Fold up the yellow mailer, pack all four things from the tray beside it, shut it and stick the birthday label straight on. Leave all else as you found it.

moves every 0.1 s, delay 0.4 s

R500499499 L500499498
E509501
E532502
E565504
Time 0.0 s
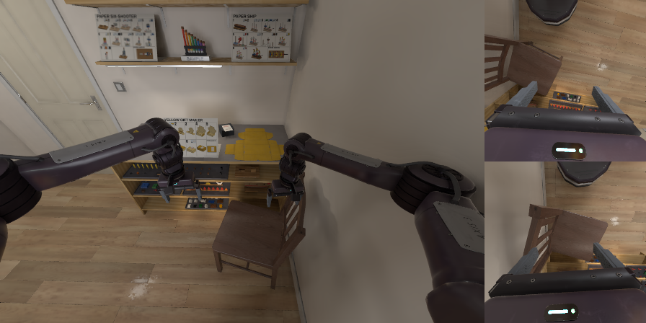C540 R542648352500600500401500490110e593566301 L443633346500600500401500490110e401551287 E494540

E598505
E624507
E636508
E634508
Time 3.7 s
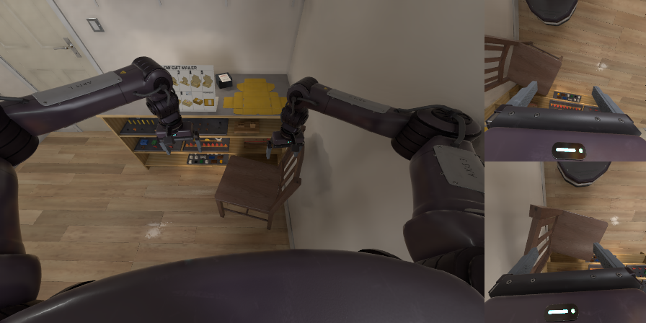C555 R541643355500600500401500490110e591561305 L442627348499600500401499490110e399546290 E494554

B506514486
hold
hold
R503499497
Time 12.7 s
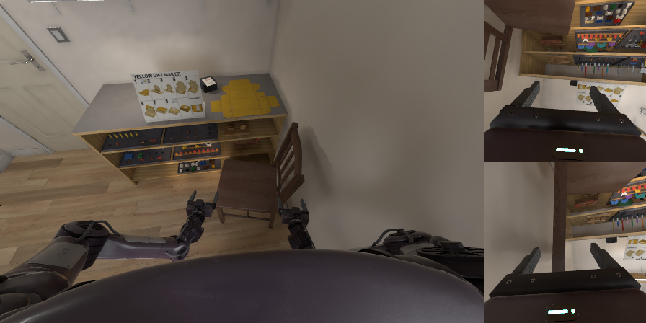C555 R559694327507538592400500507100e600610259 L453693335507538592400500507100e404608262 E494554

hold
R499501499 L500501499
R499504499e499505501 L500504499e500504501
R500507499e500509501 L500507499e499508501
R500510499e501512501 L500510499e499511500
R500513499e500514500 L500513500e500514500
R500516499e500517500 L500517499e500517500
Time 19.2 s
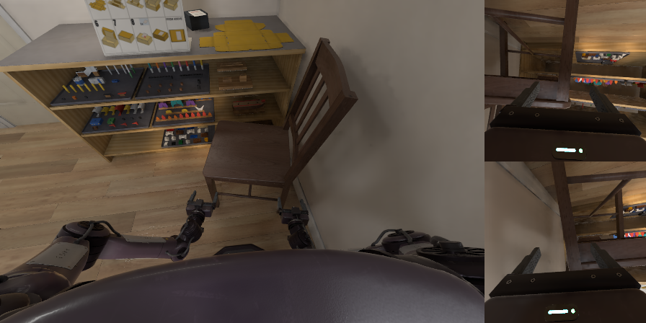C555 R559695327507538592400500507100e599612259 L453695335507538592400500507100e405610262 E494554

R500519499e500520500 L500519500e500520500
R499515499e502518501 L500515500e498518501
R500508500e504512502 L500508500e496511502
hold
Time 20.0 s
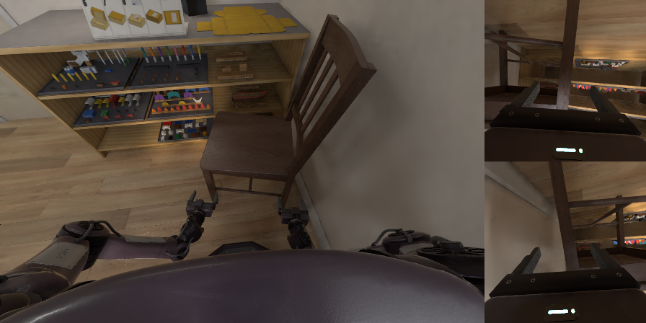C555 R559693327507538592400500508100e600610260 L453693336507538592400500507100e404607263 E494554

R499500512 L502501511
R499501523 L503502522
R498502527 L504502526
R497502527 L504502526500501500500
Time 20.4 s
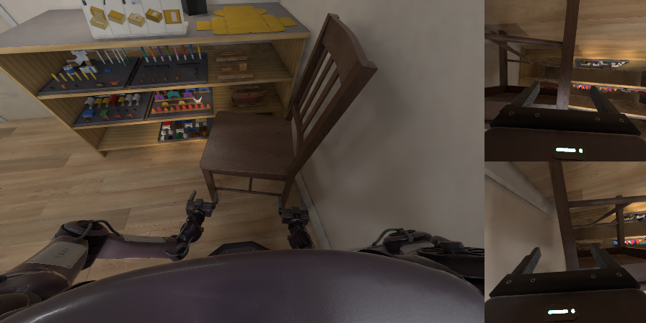C555 R559694328507538592400500507100e600610260 L453693336507538592400500507100e404607263 E494554

R497501527 L503502526
R498500528501500500485 L504502526500500500485e513500511
R499501522 L503501522
R500500517 L501499517
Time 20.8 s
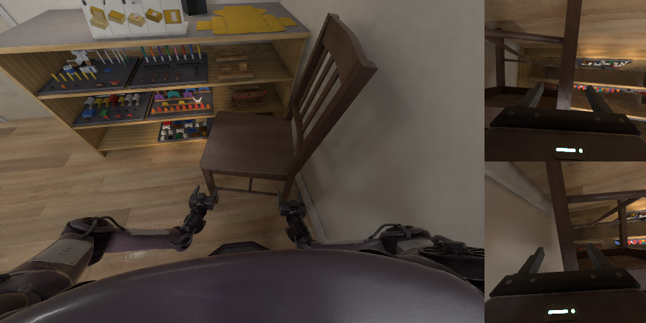C555 R558695339507538592400500508085e598611263 L454694346507537592400500508085e407608265 E494554

R501500514e498498509 L500499513
R501500512 L501499512
R501499508 L500499507
L500499502
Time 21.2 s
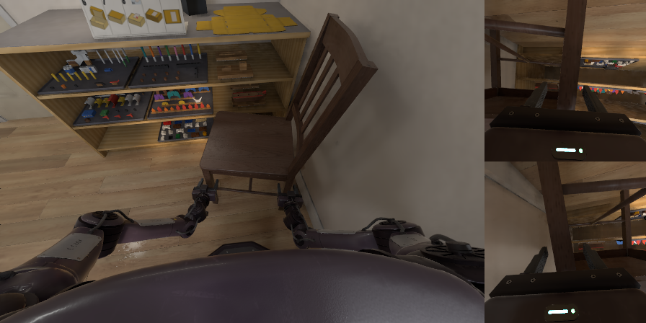C555 R557695349507537593400500508070e595611266 L455695356507537593400500508070e412608269 E494554

hold
hold
hold
hold
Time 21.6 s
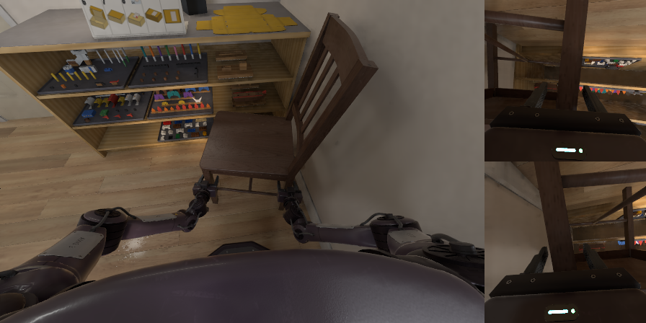C555 R557695353507537593400500508070e595610268 L455695360507537592400500508070e413608270 E494554

hold
R499499500
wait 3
R500499500500500499460 L500499500500500500460
R500499500500500499460 L500499500500500500460
R499499499500500500460 L500499500501500500460
hold
R500500500500500500460 L500499499500500500500
R501500500500500500460 L499499499500500500460
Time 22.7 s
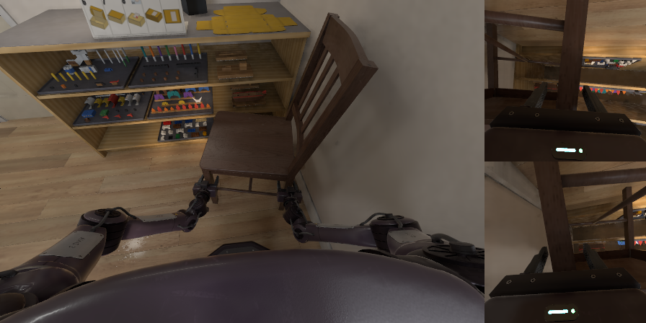C555 R557695353507537593400500508070e595610268 L456695360507538592400500508070e413608270 E494554

R496499500500500501462 L500499500500500500460
R496499500 L506499499500501499466
hold
R495499500500497503500
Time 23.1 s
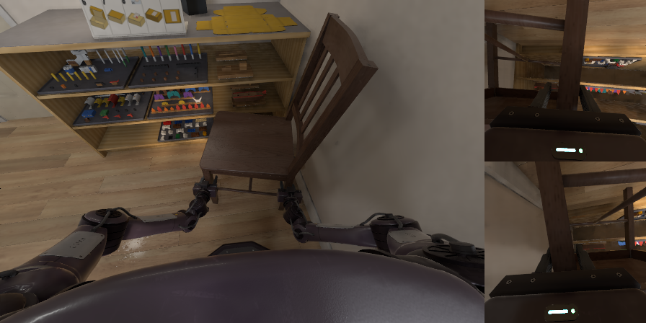C555 R558695353508537593400501508037e595611268 L455695360506537593400499507041e413608270 E494554

hold
hold
hold
hold
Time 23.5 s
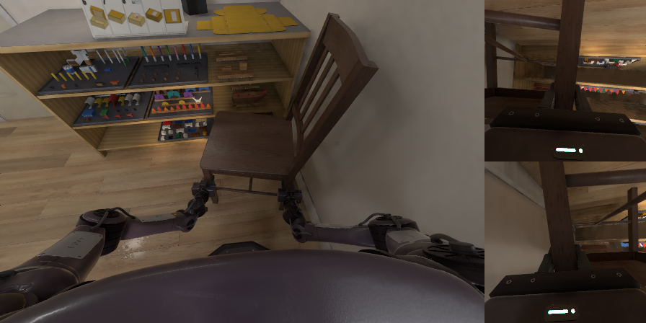C555 R559695353511537592401504511036e594611268 L454695360508537593400500508033e412608270 E494554

R496497499 L503497499
R498495499 L501496500
L501495500
hold
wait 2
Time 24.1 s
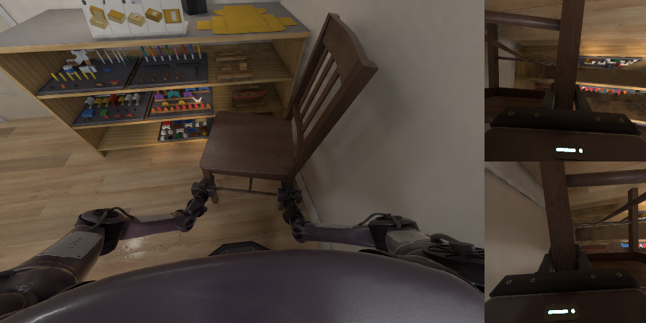C555 R559695352511537592401504510036e594611268 L454695359509537592400500509032e411607269 E494554

B500501500
B500509501
B500523501
L495495501 B500538501
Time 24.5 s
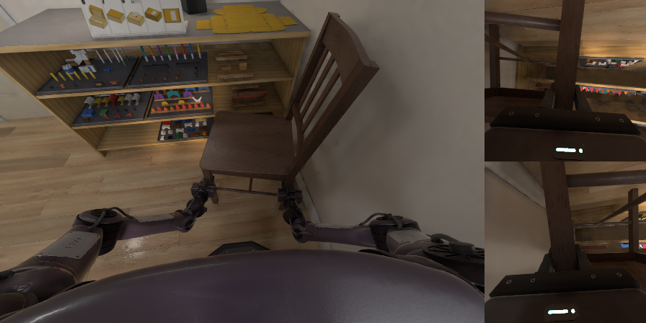C555 R559695352511537592401504510035e594611268 L454695359509538592400500510032e411607269 E494554

B500550502
B499555504
B499553504
B500545502
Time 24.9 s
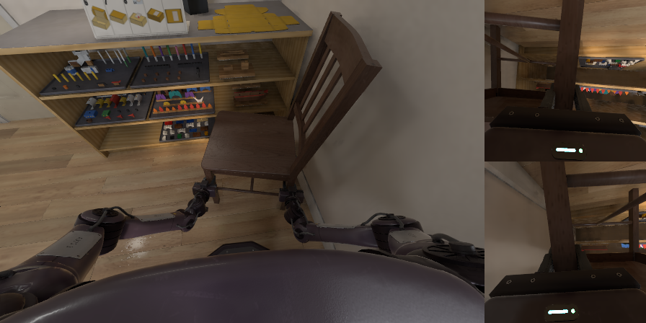C555 R560695352512537592401505511035e596610268 L456694360511538592401500512032e412607269 E494554

B500532501
B500517500
R494494503
hold
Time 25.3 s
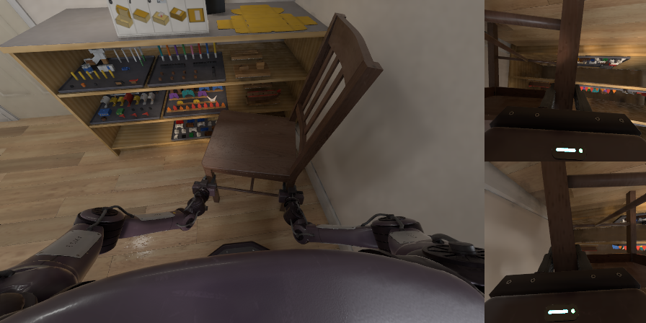C555 R561695351513538592401505512036e598610268 L456694360511537592401501512032e414607271 E494554

hold
hold
hold
R500499499500500500500 L500499499500500500500 B500500500
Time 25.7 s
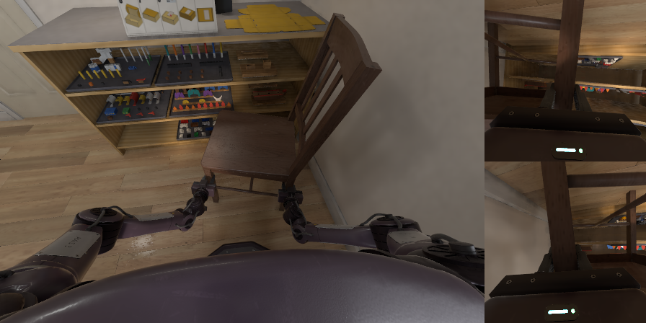C555 R559695351512538592401505511036e594611267 L455694360511537592401500512033e411607270 E494554

B500503500
R499499500 B500507500
B500512500
B499517501
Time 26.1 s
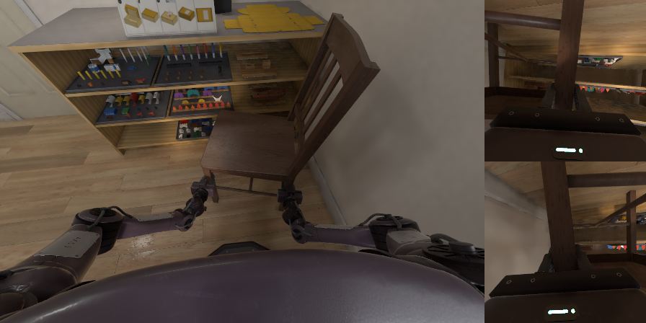C555 R559695351513538592401505512036e594611268 L455694360511537592401500512033e411607270 E494554

B499522502
B499526502
B499530502
B499535502
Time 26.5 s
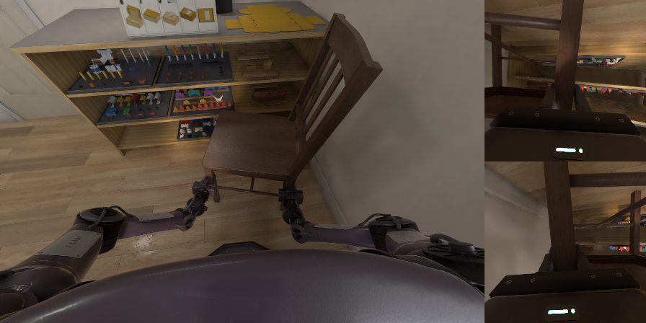C555 R561695351517537591401508514034e593611267 L457694360514537592401500515032e411607270 E494554

B499539502
B499542501
B499546500
B498549500
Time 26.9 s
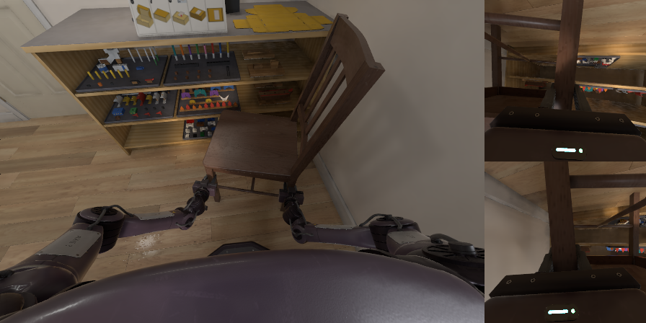C555 R561695351517538591402508515034e596611268 L457694361515537592401500516032e413607271 E494554

B498553501
B498556501
B498559501
B498561501
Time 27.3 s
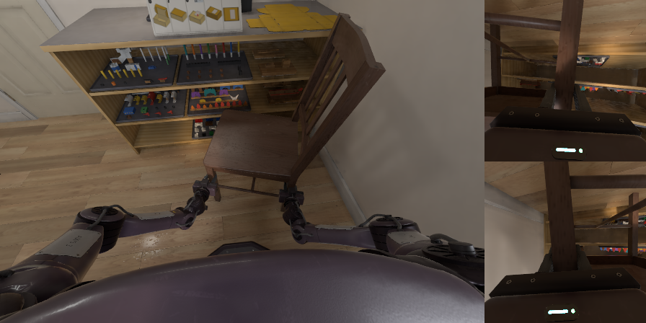C555 R561696351517538591402508515035e593611267 L457693361515537592401500516032e411607270 E494554

B498564500
L491501495 B498566500
B498568500
B498570502
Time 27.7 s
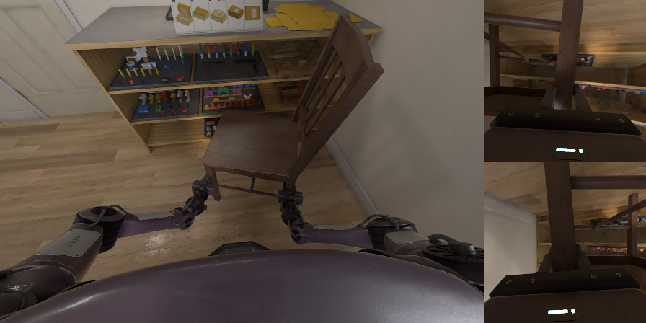C555 R561696351518538591402509516035e593612267 L456693361515537592401500516032e411606270 E494554

B498572501
B498573501
B498573501
B497573501
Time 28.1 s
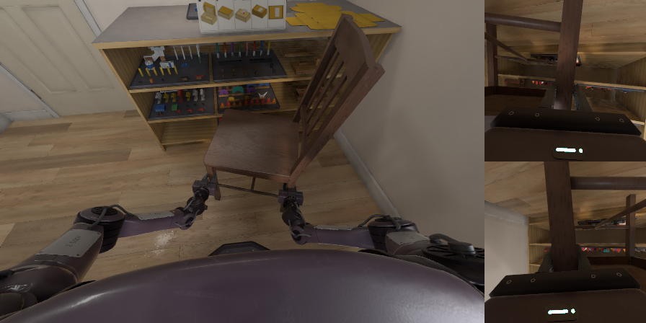C555 R561696350518538591402508516036e593611267 L457693361515537592401500516033e411606271 E494554

B497574501
B498574500
B498574499
B498573500
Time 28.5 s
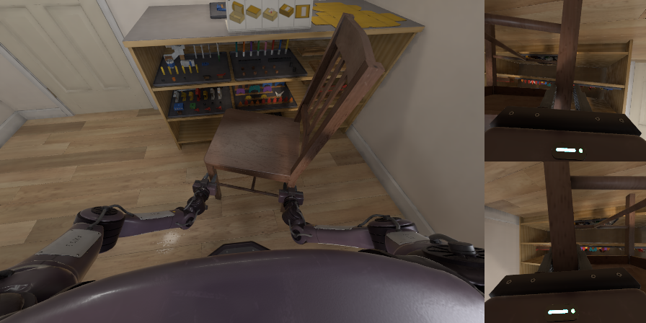C555 R560696351517539591401508515036e593612267 L456693361513536592401500514033e411607270 E494554

B498572501
B498570501
B498569501
B498568500
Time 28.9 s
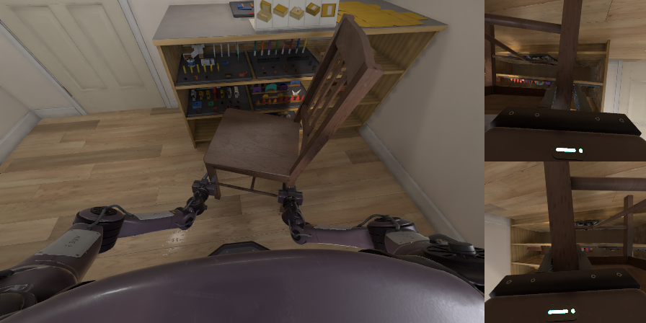C555 R561696350518538591402508516036e597612268 L456693361514536592401500515033e415606271 E494554

B497566500
B498563500
B498560500
B498557500
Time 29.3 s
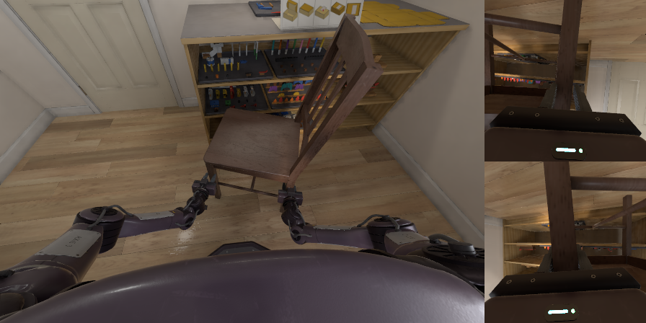C555 R561696350518538591402508516036e593612267 L456693361513536592401500514033e411607270 E494554

B498554500
B499551500
B499548499
B499544499
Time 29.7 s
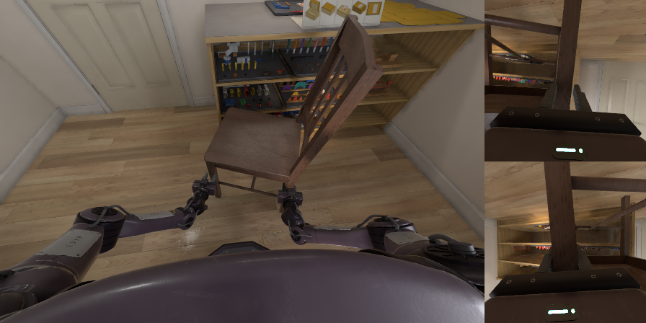C555 R560696350517538591401508515037e596612267 L456693361513536592401500514032e414607271 E494554

B499540500
B499536501
B499532501
B500528500
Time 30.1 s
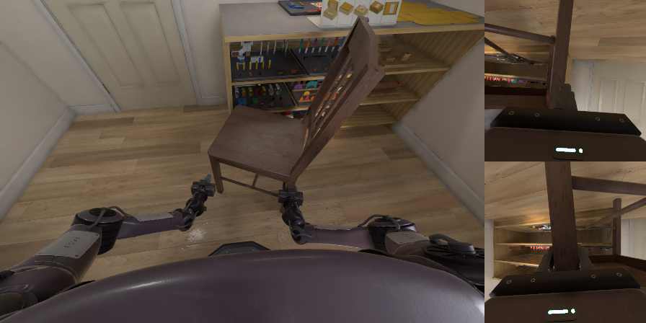C555 R562696350518539590402508516040e594612267 L455694360511537592401500512000e411607270 E494554

B500524500
B499519500
B499514500
B500510500
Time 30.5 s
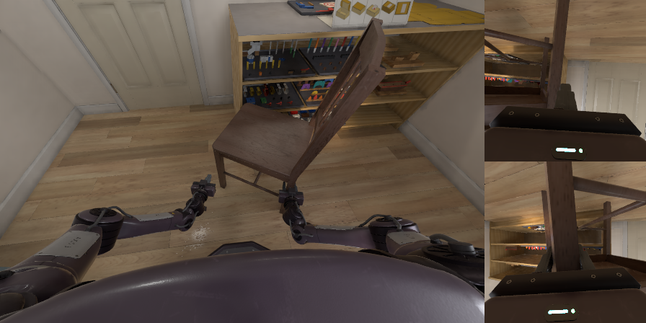C555 R562696350517539591401508515043e594611268 L455694360511537592401500512000e411607270 E494554

hold
hold
hold
hold
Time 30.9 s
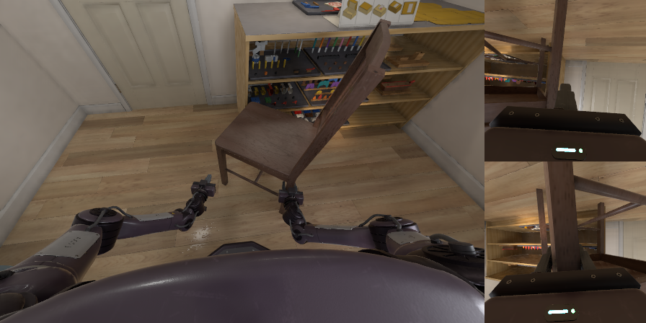C555 R561696351516538591401508514044e595611268 L455694360511537592401500512000e411607270 E494554

hold
R500499500500500500540
R500499500500500500540
R499499500500499500540
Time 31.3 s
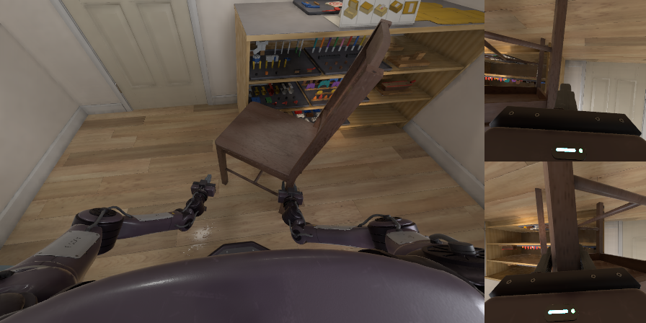C555 R560696351516538591401508514044e594611268 L454694360511537592401500512000e410607270 E494554

R498499500500498501540
R498499500500498501540
R501500499500499500540
R501500499500499500534
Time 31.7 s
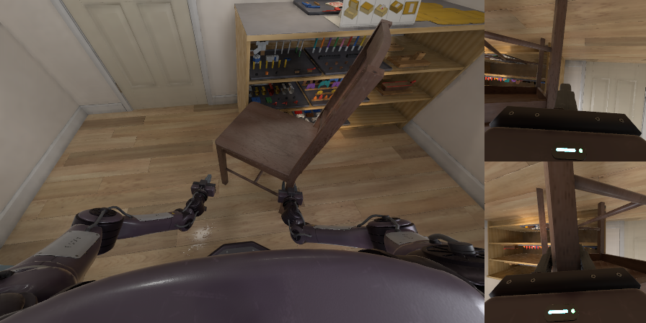C555 R561696351518538591402508516043e593612267 L455694360511537592401500512000e411607270 E494554

hold
hold
R500499499
hold
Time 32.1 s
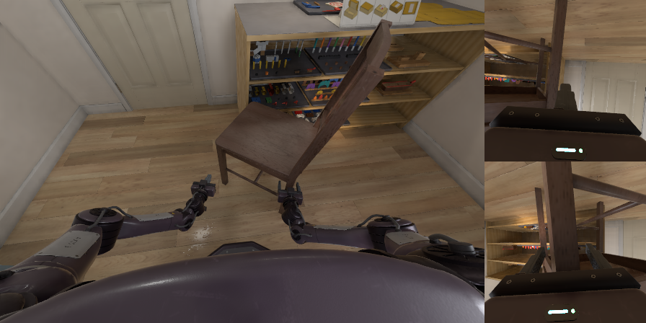C555 R561696351516538591401507514083e594612267 L455694360511537592401500512000e411607270 E494554

hold
R500499488 L499499495500500500540
R499498477 L499499490500500500540
R497498472 L499499488500500500540
R497498473 L498499488500500500540
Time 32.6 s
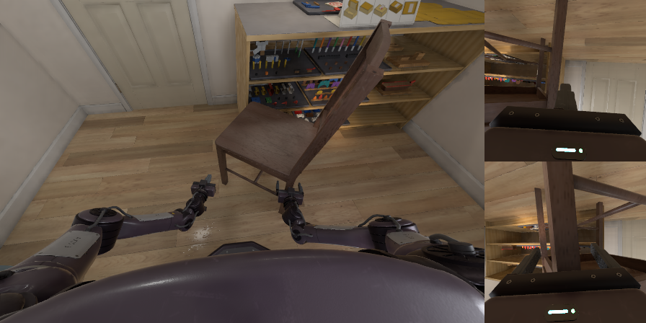C555 R561696351516538591401507514100e594612267 L455694360511537592401500512000e411607270 E494554

R498497474e501501494 L498500488500500500540
R498497474e501501495 L500500488500500500540
R498498474 L499500488500500500540
R498499475 L499500489501500500540
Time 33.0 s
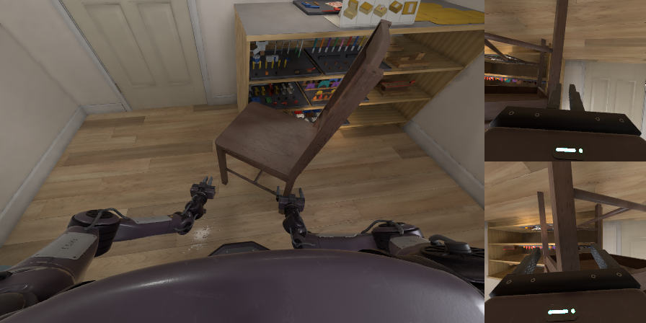C555 R560695341516538591401507514100e595612264 L454694357511537592401500512022e409607269 E494554

R499499484 L499499494501500500528
L501499498
hold
hold
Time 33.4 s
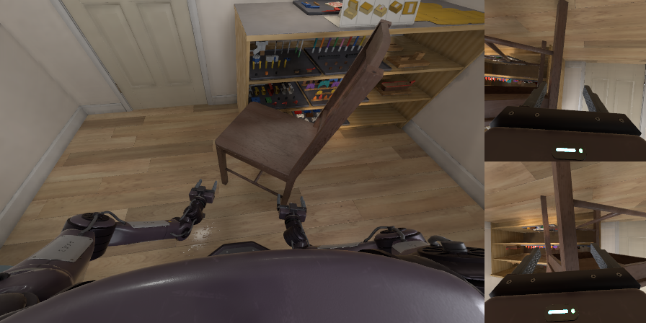C555 R559695329516538591401507514100e597613260 L454694351511537592401500511087e407607267 E494554

hold
R500499500
hold
L501499500
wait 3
R500498500
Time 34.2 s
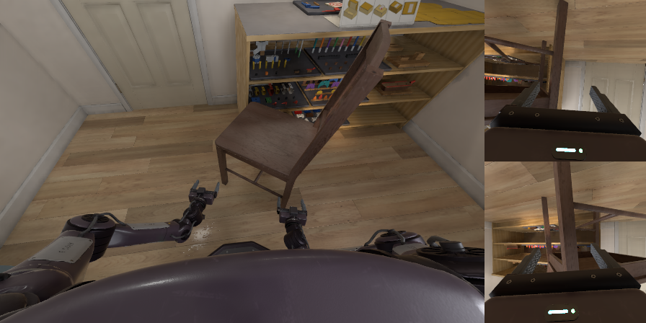C555 R559695327516538591401507514100e596613259 L454694350511537592401500512100e407607266 E494554

R500496500 L500496500
R500493500e500495497 L500493500e500492502
R500490499e498490496 L500489500e502488502
R500487499e498487499 L500486500e502486501
R500484500e499485500 L500485499e501485500
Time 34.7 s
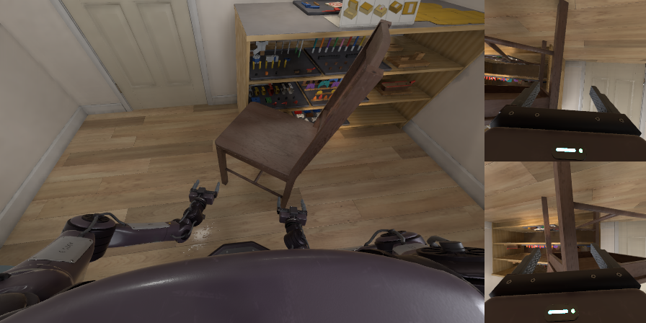C555 R559694328516538591401507514100e597613260 L454694350511537592401500512100e407607266 E494554

R500481500e500482500 L500481499e500482500
R500478499e500480500 L500478499e499479500
R500475499e502478501 L499476500e497478500
R500475500e502479501 L499476500e497478500
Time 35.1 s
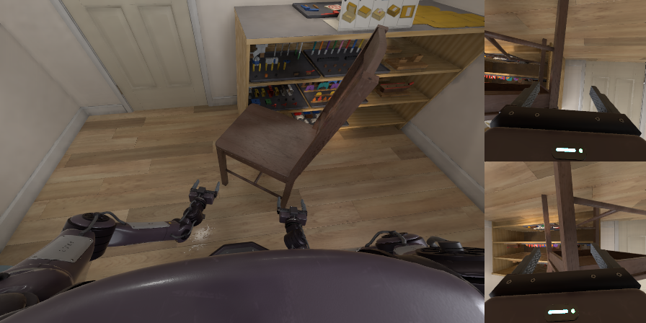C555 R559694327516538591401507514100e597613259 L454694351511537592401500512100e407607267 E494554

R500478500e501480500 L500477500e498479500
R500480499e499481500 L500479499e500480500
R500480499e499481500 L500480499e501480500
R499480500e499481500 L500480499e501481500
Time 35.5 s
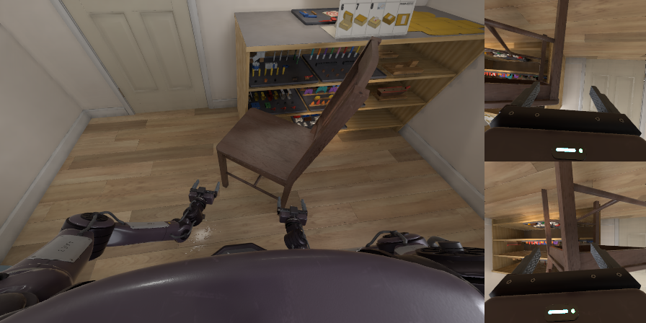C555 R559693327516538591401507514100e598611259 L454692351511537592401500512100e406605267 E494554

R499480500e499481500 L500480500e500481500
R500480499e499481501 L500481500e501481500
R500479499e500480501 L500480499e500480500
R500480500e499481500 L500480499e500480500
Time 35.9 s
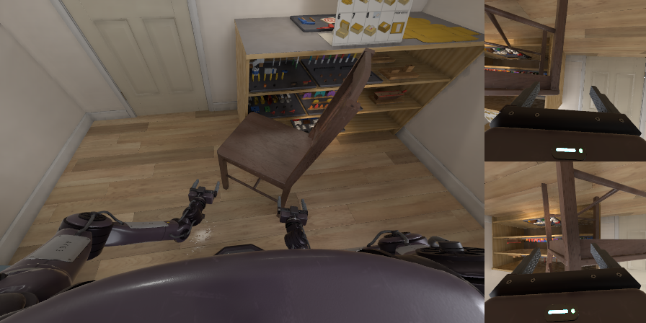C555 R559693327516538591401507514100e598612259 L454692351511537592401500512100e406606267 E494554

R500481500e499481500 L499480500e501481500
R500479499e500480500 L500479500e500480500
R500479500e500480500 L500479499e500480500
R500480500e499480500 L500479499e501480500
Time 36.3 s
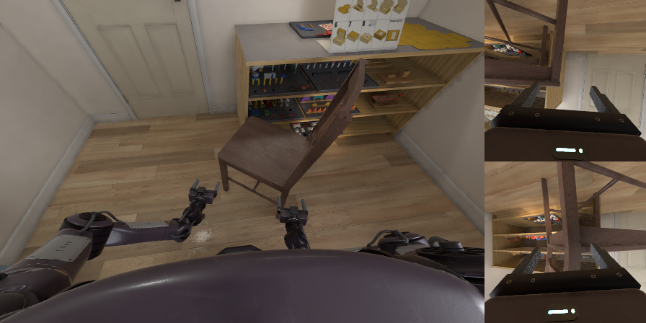C555 R559693327516538591401507514100e598612259 L454692350511537592401500512100e406606267 E494554

R500478499e499479501 L500478499e500479500
R500478499e500479501 L500479500e501479500
R500480500e499480500 L500480500e501480500
R500479500e500480500 L500478499e500479500
